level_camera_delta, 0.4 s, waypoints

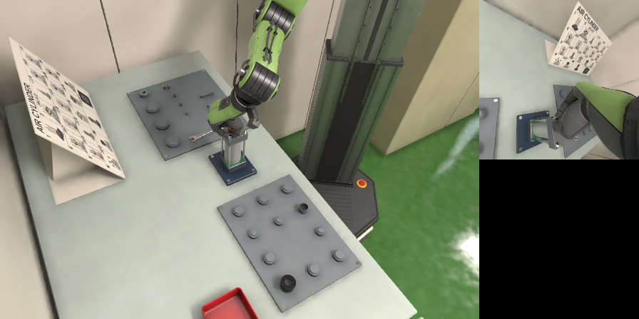R -2 721 683, 22 96 18, -96 18 24, 0, tips 16 37 122, 17 57 124, 6 45 65, -11 42 57. Base. Camera 881, 2 77 64, 100 -3 0

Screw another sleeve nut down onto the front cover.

R500500499500494500505t500496501i499504501m500499506r501499506 B500500500
